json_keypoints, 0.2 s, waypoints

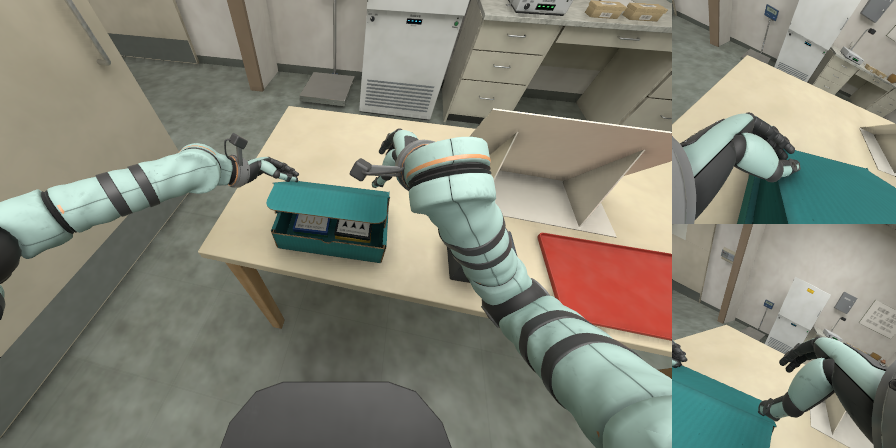R 498 -79 1033, 39 28 -88, 90 -30 30, 53, tips 12 7 105, 18 72 105, 3 72 105. L 597 100 915, -5 -90 -44, -92 -13 36, 9, tips 13 -29 104, 18 -50 105, 3 -50 105. Base. Head 0 45. Camera 154 0 1333, 59 0 -81, 0 -100 0
{"right": {"points": [451.3, -113.1, 1138.1, 464.8, -68.1, 1021.9, 530.7, -90.2, 1043.8], "thumb": [12.2, 6.8, 104.6], "index": [18.1, 72.4, 105.2], "middle": [3.5, 72.2, 105.3]}, "left": {"points": [602.6, 207.3, 967.7, 583.5, 97.7, 920.5, 610.1, 101.4, 910.0], "thumb": [12.7, -28.5, 104.4], "index": [17.7, -49.8, 105.5], "middle": [3.4, -50.2, 105.4]}, "base": [0.0, 0.0, 0.000], "head": [-0.001, 0.781]}

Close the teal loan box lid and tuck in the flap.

{"right": {"points": [459.5, -82.1, 1142.8, 459.8, -49.7, 1021.1, 532.3, -64.8, 1041.4], "thumb": [12.2, 5.0, 104.6], "index": [18.1, 74.2, 105.2], "middle": [3.5, 73.5, 105.3]}, "left": {"points": [602.4, 208.0, 966.7, 583.1, 98.4, 919.4, 609.8, 102.1, 908.9], "thumb": [12.4, -28.3, 104.5], "index": [17.6, -49.9, 105.5], "middle": [3.6, -50.0, 105.6]}, "base": [0.0, -0.1, 0.000]}
